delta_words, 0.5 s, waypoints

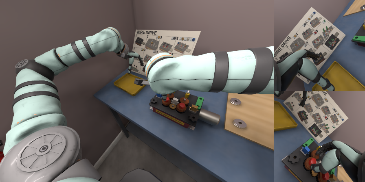R 89 299 260, -1 100 1, 57 -1 82, 31, tips 13 17 104, 20 61 105, 6 62 105. L -42 273 464, 0 100 0, -73 0 -69, 81, tips 13 10 103, 20 -89 104, 5 -90 105. Base. Camera 416, -9 70 71, 99 13 0

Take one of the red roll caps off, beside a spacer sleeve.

R down 18 near 1 tipnear 1 cw 2 close 1t500500500i500500500m500501500 L right 1t500500500i500500500m500500500 B500500500
